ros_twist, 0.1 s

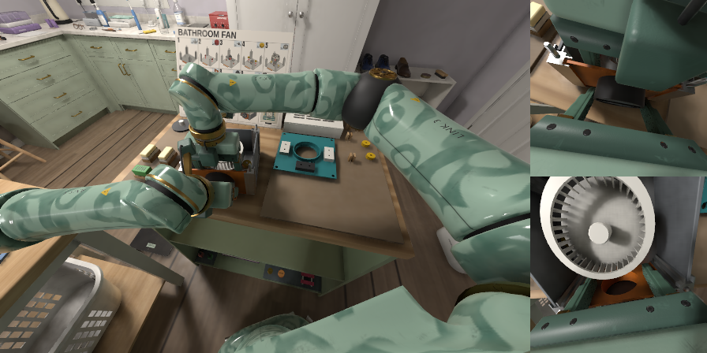R 499 1 913, -4 1 -100, -35 -94 0, 80. L 462 16 906, 59 -22 -78, -35 -94 -1, 77. Base. Head -17 50. Camera 185 -22 1263, 61 -19 -77, -29 -96 0

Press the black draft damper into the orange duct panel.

right_twist: {linear: {x: 0.008, y: -0.008, z: 0.005}, angular: {x: 0.00, y: 0.00, z: 0.00}}
right_gripper: {position: 0.080}
left_twist: {linear: {x: -0.005, y: 0.002, z: 0.000}, angular: {x: 0.00, y: 0.00, z: 0.00}}
left_gripper: {position: 0.067}
cmd_vel: {linear: {x: 0.000, y: 0.000}, angular: {z: 0.00}}
head: {pan: 0.00, tilt: 0.00}
